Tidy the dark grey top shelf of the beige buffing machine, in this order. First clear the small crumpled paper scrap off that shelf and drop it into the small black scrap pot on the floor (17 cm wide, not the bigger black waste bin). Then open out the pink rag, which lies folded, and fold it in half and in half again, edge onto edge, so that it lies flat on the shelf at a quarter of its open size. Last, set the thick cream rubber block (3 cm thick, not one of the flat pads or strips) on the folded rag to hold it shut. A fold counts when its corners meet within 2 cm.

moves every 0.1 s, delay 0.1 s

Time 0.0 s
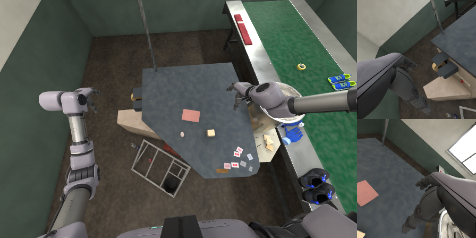C569 R573637335500600500492500600096t515488623i526605624m505606625r484606622l460602603e612528270 L385648338500600500508500400096t515512623i526395624m505394625r484394622l460398603e407631242

hold
B500503500
B499510500
B498519500
B497529501
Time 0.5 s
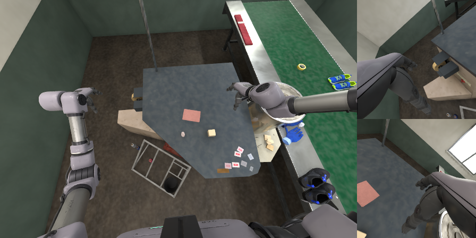C569 R573637335500600500492500600096t515488623i526605624m505606625r484606622l460602603e613528270 L385648338500600500508500400096t515512623i526395624m505394625r484394622l460398603e408631242

B496539501
B495547501
B495554501
B494559502
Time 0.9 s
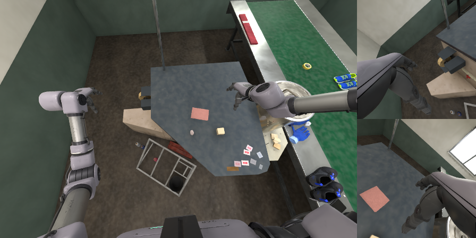C569 R573637335500600500492500600096t515488623i526605624m505606625r484606622l460602603e615528270 L385648338500600500508500400096t515512623i526395624m505394625r484394622l460398603e410631242

B494562502
B493567501
B493568501
B493567502
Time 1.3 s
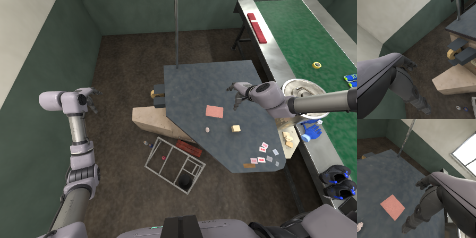C569 R573637335500600500492500600096t515488623i526605624m505606625r484606622l460602603e612528270 L385648338500600500508500400096t515512623i526395624m505394625r484394622l460398603e407631242

B494566502
B494565501
B494559501
B494553501
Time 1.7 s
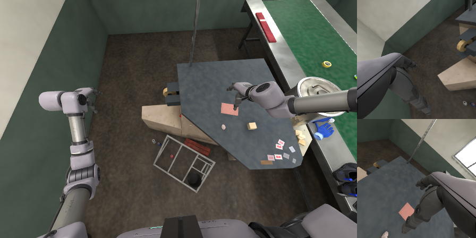C569 R573637335500600500492500600096t515488623i526605624m505606625r484606622l460602603e615528271 L385647338500600500508500400096t515512623i526395624m505394625r484394622l460398603e410631242

B495546501
B496538501
B497530501
B498521501
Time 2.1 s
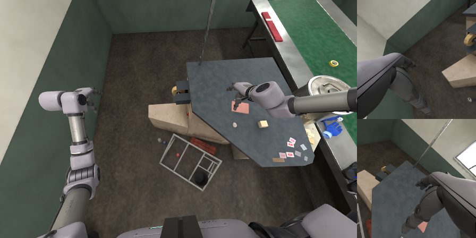C569 R573637335500600500492500600096t515488623i526605624m505606625r484606622l460602603e614528270 L385648338500600500508500400096t515512623i526395624m505394625r484394622l460398603e408631242

B499511500
hold
hold
hold
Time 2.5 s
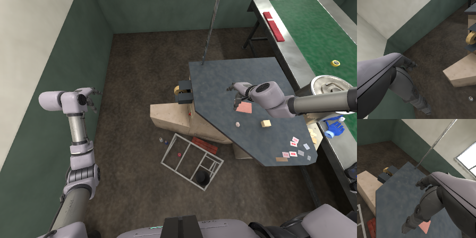C569 R573637335500600500492500600096t515488623i526605624m505606625r484606622l460602603e612528270 L385648338500600500508500400096t515512623i526395624m505394625r484394622l460398603e406631242

hold
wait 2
R503499501
R507497503501500499500
R512495505502501499500
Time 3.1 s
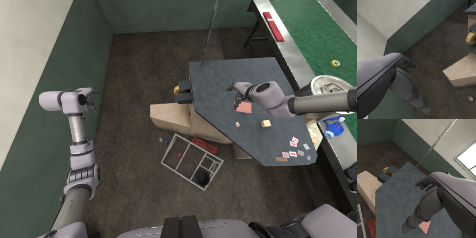C569 R573637335500600500492500600096t515488623i526605624m505606625r484606622l460602603e612528270 L385648338500600500508500400096t515512623i526395624m505394625r484394622l460398603e407631242

R518493507503501499500
R524491508504501498500
R528490509504501497500
R533489509504502497500
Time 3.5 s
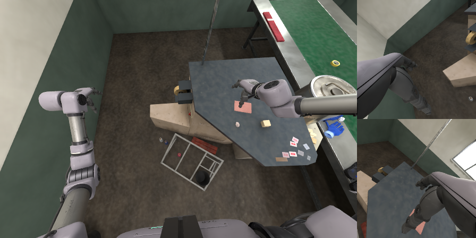C569 R581634338502600504493496600096t515488623i526605624m505606625r484606622l460602603e618530265 L385648338500600500508500400096t515512623i526395624m505394625r484394622l460398603e407631242

R537490507504502497500
R541491505504502497500
R545493503504502496500
R547496501504502496500
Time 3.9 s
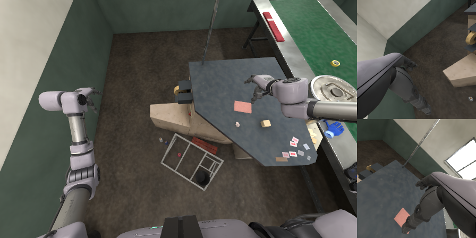C569 R597629342506599510495490599096t515488623i526605624m505606625r484606622l460602603e628536255 L385648338500600500508500400096t515512623i526395624m505394625r484394622l460398603e407631242

R546501497503502497500
R547505493502502498500
R544511489501501498500
R541517487
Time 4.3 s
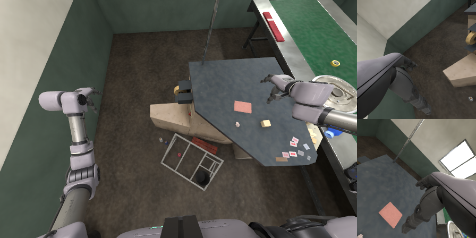C569 R617629341511598514498486599096t515488623i526605624m505606625r484606622l460602603e639549240 L385648338500600500508500400096t515512623i526395624m505394625r484394622l460398603e407631242

R535524485500499500500
R526530484499497501500
R518535484499496501500e499555475
R516536485498495499500
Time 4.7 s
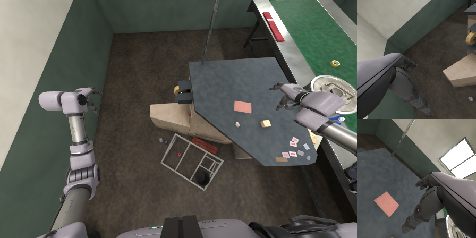C569 R632639334510599514496487599096t515488623i526605624m505606625r484606622l460602603e644571226 L385648338500600500508500400096t515512623i526395624m505394625r484394622l460398603e407631242

R520536486495494496500
R522534486491493492500
R516533486488490492500
R509532486488487493500
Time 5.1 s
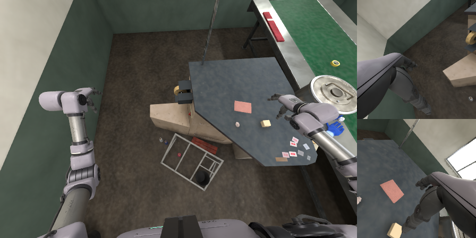C569 R640655328514599507487494599096t515488623i526605624m505606625r484606622l460602603e640592220 L385648338500600500508500400096t515512623i526395624m505394625r484394622l460398603e407631242

R501533486488484496500
R492531487488482498500
R484528490490479501500
R478525493492478503500
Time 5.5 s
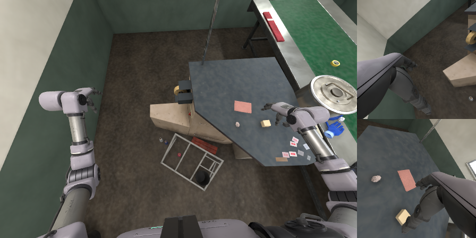C569 R641669321520598494465513593096t515488623i526605624m505606625r484606622l460602603e633607222 L385648338500600500508500400096t515512623i526395624m505394625r484394622l460398603e407631242

R474522495493477505500
R470519498495476506500
R468515500498476507500
R469512501500478507500
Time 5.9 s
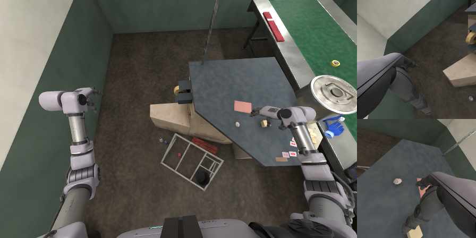C569 R630679319516598490435518573096t515488623i526605624m505606625r484606622l460602603e625618229 L385648338500600500508500400096t515512623i526395624m505394625r484394622l460398603e407631242

R469509502501479507500
R471506503501481507500
R475504503502483507500
R478502503503486506500
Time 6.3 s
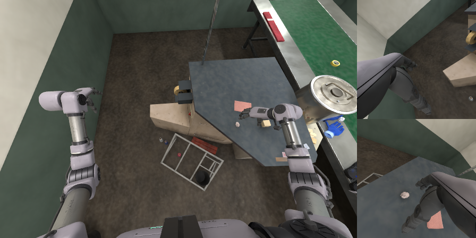C569 R616683320508600495413509549096t515488623i526605624m505606625r484606622l460602603e618624235 L385648338500600500508500400096t515512623i526395624m505394625r484394622l460398603e407631242

R483502502502489505500
R486501502502492504500
R492500501501495502500
R497500500
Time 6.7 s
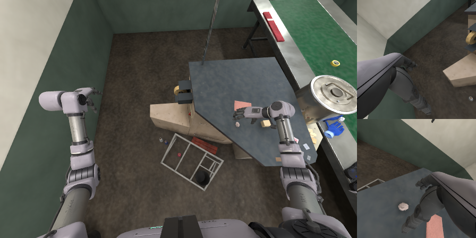C569 R608684321501600500406501533096t515488623i526605624m505606625r484606622l460602603e614626238 L385648338500600500508500400096t515512623i526395624m505394625r484394622l460398603e407631242

hold
hold
R500501500500499501500
R500504500500496501500t500503501i500497501m500496500r500496500l501497501
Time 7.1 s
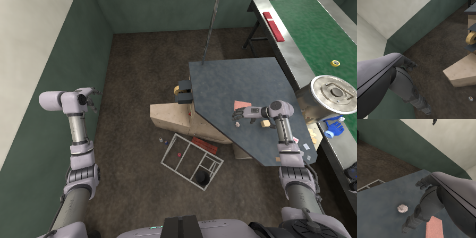C569 R607684321500600500405500531096t515488623i526605624m505606625r484606622l460602603e613627239 L385648338500600500508500400096t515512623i526395624m505394625r484394622l460398603e407631242

R501508499500493500500t500507501i499493501m500493500r501493500l501495503
R501511498500491500500t500510501i499490501m500490500r501490500l502493504
R501511498500490500500t500511500i499489500m500489500r501490500l501494503
R501511499500490500500t500511500i499490500m500489500r501489500l501494503
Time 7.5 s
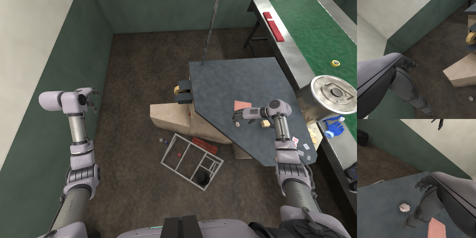C569 R607687321499600500402499521086t515496624i525596626m505598625r485598622l462596606e611627242 L385648338500600500508500400096t515512623i526395624m505394625r484394622l460398603e407631242

R501511499500490500500t500511500i499490500m500489500r501489500l501494502
R501510499500492500500t500511500i499490500m500489500r501489500l501493502
R501511499500494499500t500506500i499490500m500489500r501490500l502492501
R501511499500497499500t500510500i500497500m500498500r500496500l502493500
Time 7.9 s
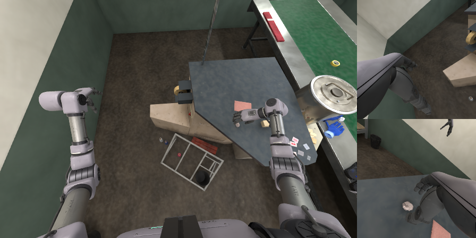C569 R608692320499600500400499508060t515509624i524584626m505584625r486584622l463587609e607628248 L385648338500600500508500400096t515512623i526395624m505394625r484394622l460398603e407631242

R500511499t499500500m500499500l500499500
R500511500t500502500i500498500m500498500r500498500l500499500
R500510500t500505500i500496500m500497500l501496500
R500506500t501520497i499489498m500494499l501495500
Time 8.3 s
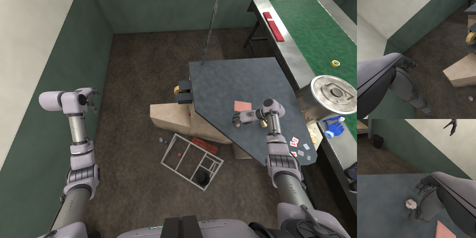C569 R608697320500600500400500506053t515513624i524580626m505580625r486580622l464583609e604628250 L385648338500600500508500400096t515512623i526395624m505394625r484394622l460398603e407631242

R500502500t500501500i500499500m500499500l500499500
Rt500496500l500499500
hold
Rl500499500
